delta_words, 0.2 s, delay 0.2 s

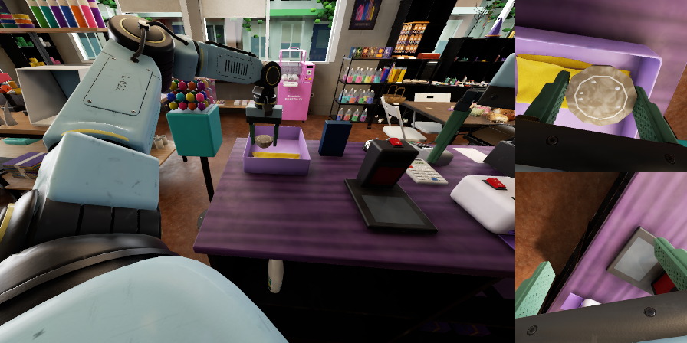R 297 130 179, 0 100 0, -65 0 76, 110. L 22 281 570, 0 100 -1, -99 0 17, 67. Camera 399, 0 58 81, 100 0 0

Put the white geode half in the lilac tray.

R right 0 tipaway 0 L right 44 down 40 away 52 tipaway 1 close 10
